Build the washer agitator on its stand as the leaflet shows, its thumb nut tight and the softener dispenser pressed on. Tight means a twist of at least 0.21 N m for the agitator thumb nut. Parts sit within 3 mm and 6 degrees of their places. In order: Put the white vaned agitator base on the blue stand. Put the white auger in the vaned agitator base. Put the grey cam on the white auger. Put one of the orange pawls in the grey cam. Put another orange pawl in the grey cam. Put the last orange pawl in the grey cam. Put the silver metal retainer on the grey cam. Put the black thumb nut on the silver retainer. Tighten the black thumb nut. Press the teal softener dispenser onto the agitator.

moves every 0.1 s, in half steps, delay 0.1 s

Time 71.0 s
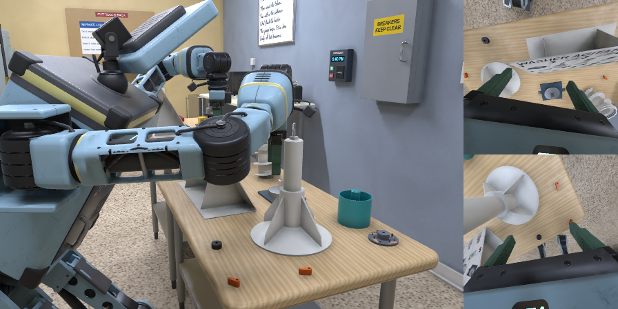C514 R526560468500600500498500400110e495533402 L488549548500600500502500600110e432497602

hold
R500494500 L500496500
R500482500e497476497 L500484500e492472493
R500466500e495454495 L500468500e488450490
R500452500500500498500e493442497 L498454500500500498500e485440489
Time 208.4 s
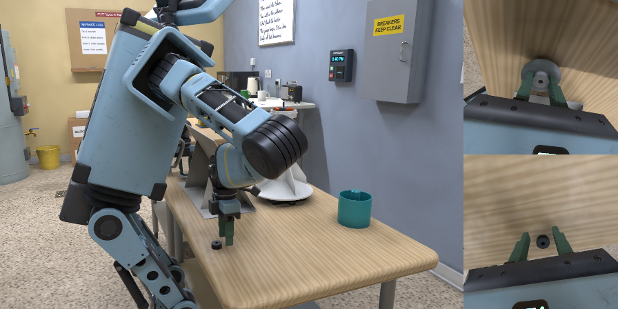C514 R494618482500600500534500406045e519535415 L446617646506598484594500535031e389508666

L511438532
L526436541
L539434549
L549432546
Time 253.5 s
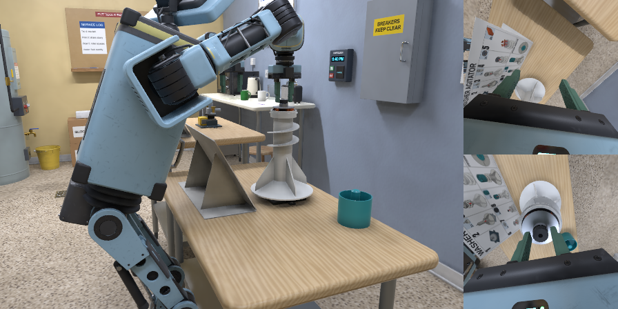C514 R547530580501600500596499527035e532468504 L499524644500600500578500562080e430491670

R500502500500488500500
R500500500500468500500
R498500500500440500500
R500500500500414500500
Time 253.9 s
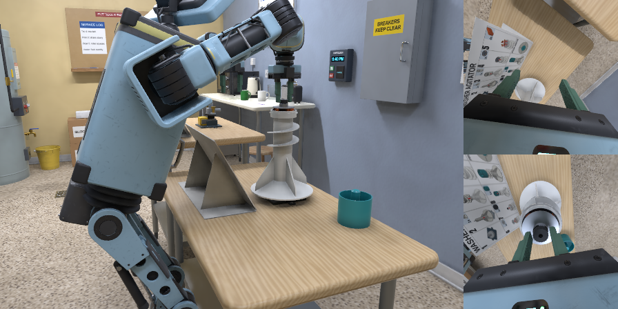C514 R547530580500600500593500538036e532469504 L499525644500600500578500562080e430491670

R500502500500398500500
R500500500500394500500
R500500500500394500500
R500500500500394498500
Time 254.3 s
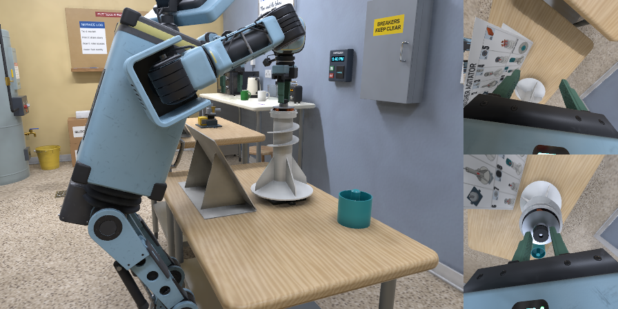C514 R547530580500600500546500589036e534473503 L499525644500600500578500562080e430491670

R500502500500396498500
R500500500500392500500
R500500500500394500500
R500500500500394500500
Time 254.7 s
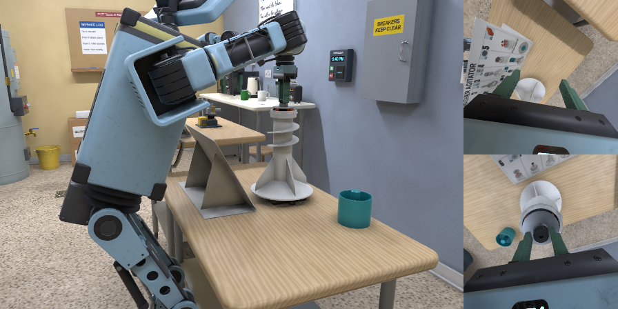C514 R547530580500600500469500595036e536477503 L499525644500600500578500562080e430491670

R500500500500394500500
R500500500500394500500e502506502
R500500500500394500500
R500500500500394500500
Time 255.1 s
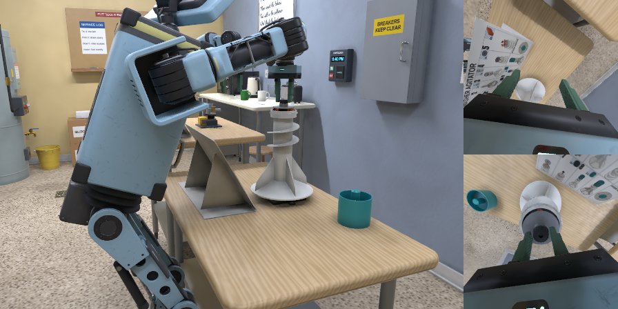C514 R547530580500600500410500544036e537480503 L499525644500600500578500562080e430492670

R500500500500392500500
R500500500500392500500 L500500500
R500500500500392500500
R500500500500394500500
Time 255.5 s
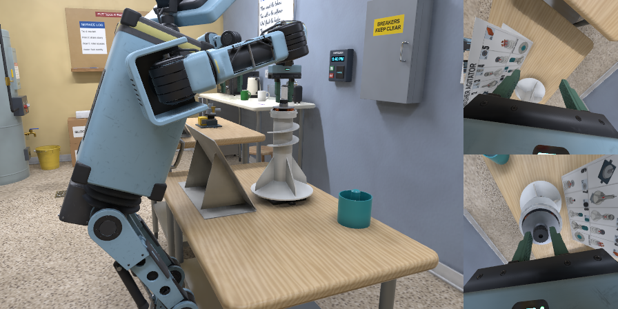C514 R547530580500600500406500466036e538482503 L499525644500600500578500562080e430492670

R500500500500394498500
R500500500500394500500
R500502500500394500500
R500502500500394500500
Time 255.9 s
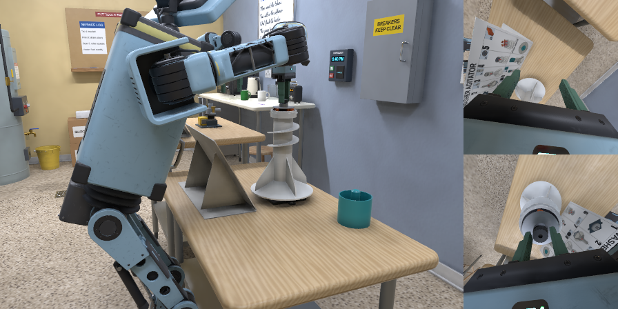C514 R547530580500600500459500409036e539485504 L499525644500600500578500562080e430492670

R500500500500394500500e500502502
R500500500500394500500
R500500500500394500500
R500500500500394500500
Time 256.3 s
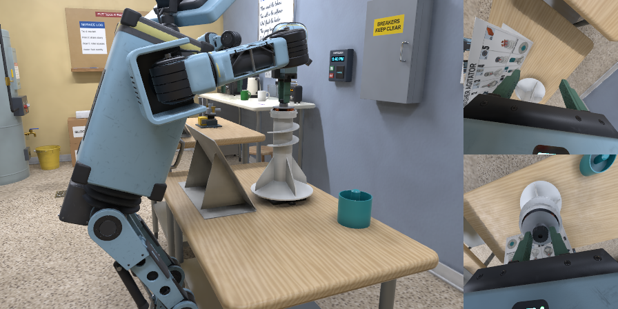C514 R547530580500600500536500407036e539486504 L499525644500600500578500562080e430492670

R500500500500404500500
R500500500500426498500
R500500500500454498500
R500500500500482500500
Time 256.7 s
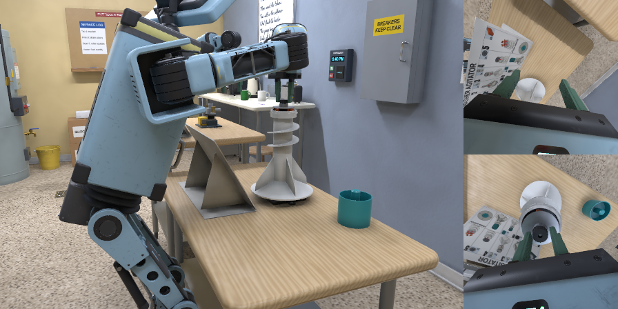C514 R547530580500600500587500452036e539488504 L499525644500600500578500562080e430492670

R500500500500496500500
hold
R500500500500500500495
hold
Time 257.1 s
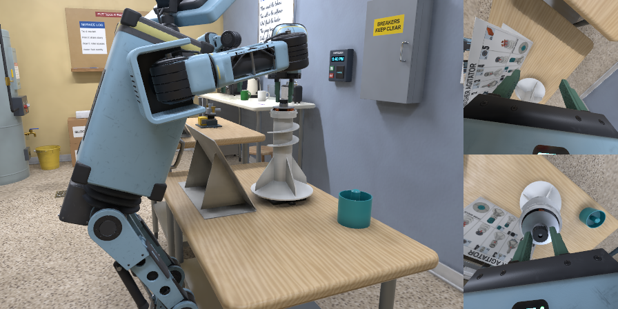C514 R547530580500600500591500459036e539488504 L499525644500600500578500562080e430492670

hold
R500500500500500500495
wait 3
R500500500500500500495
hold
hold
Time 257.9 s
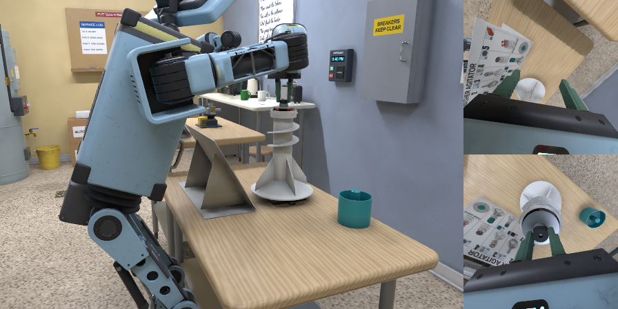C514 R547530580500600500591500459029e539488504 L499525644500600500578500562080e430492670

hold
hold
R502502500
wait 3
R500504500500504500500
R500504500500522500500
R500504500500546500500
R500504500500574500500
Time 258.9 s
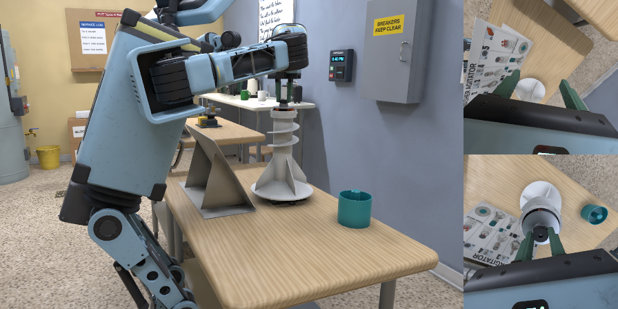C514 R547530580500600500586500449029e539488504 L499525644500600500578500562080e430492670

R500504500500596500500
R500504500500606500500
R502504500500608500500e498488498
R500504500500608502500
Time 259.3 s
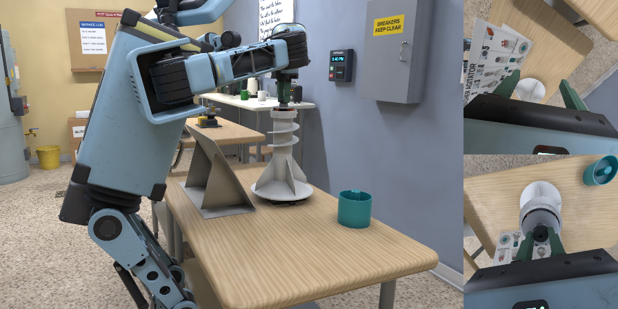C514 R547530580501600500533500406029e539487504 L499525644500600500578500562080e430492670

R500504500500608500500
R500504500500608500500
R500504500500608500500
R500504500500608500500
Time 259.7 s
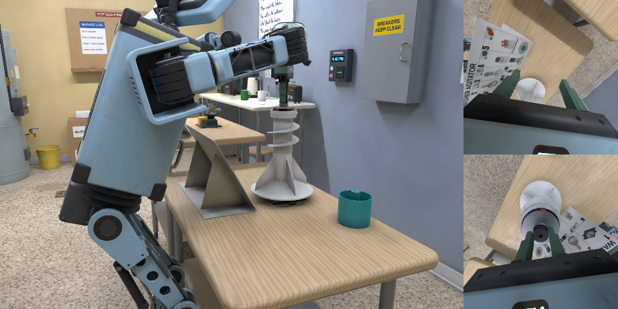C514 R547530580500600500455500411029e539485504 L499525644500600500578500562080e430492670

R500504498500606500500
R500504498500608500500
R502504498500608500500e497484497
R502504498500608500500
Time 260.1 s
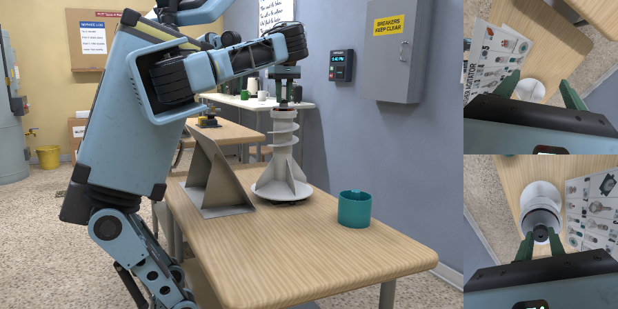C514 R547530580500600500405500469029e538483504 L499525644500600500578500562080e430492670

R500504498500608500500
R500504500500608500500
R502504500500608500500
R500504500500606500500
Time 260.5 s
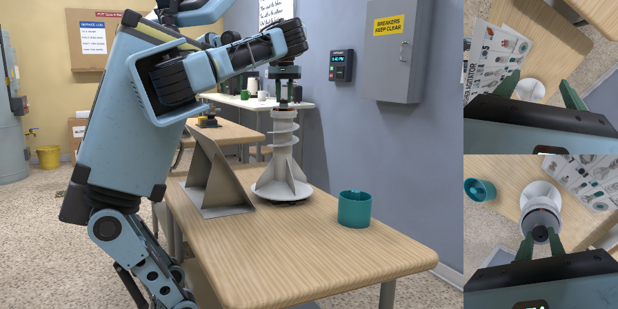C514 R547530580500600500412500547029e537480503 L499524644500600500578500562080e430492670

R500504498500608500500
R500504498500608500500
R500504498500608500500
R498504500500608500500
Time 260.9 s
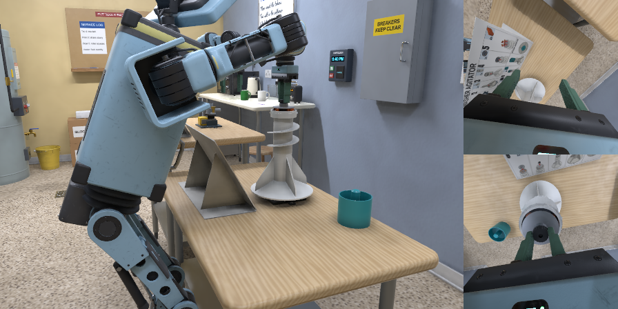C514 R547530580500600500472500596029e536478503 L499525644500600500578500562080e430492670

R500504500500608500500e491480504
R500502500500608500500
R500502500500608500500
R500502500500606500500
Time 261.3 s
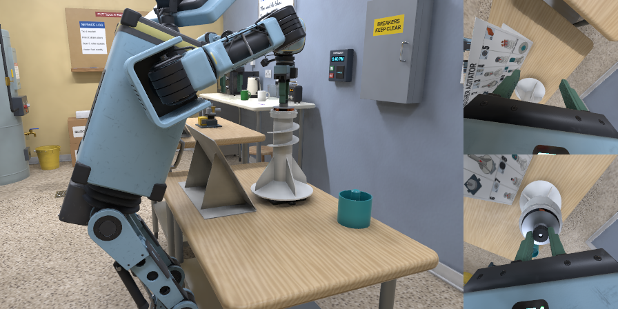C514 R547530580500600500558500581029e534473504 L499525644500600500578500562080e430492670

R500502500500602500500
R500502500500584500500
R500502500500560500500
R500502500500532500500
